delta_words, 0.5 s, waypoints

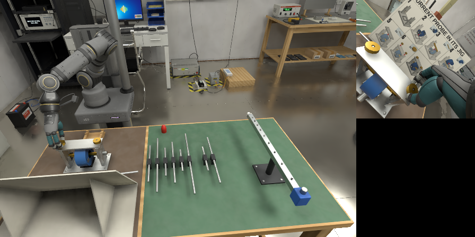R -448 506 544, 1 100 1, 10 1 -99, 20, tips 12 23 104, 18 56 105, 3 56 105. Base. Camera 637, -1 60 80, 100 2 0

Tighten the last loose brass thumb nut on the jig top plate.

R right 1 near 3 cw 62 tipleft 1 close 14t502508498i500494499m500498499 B500500500
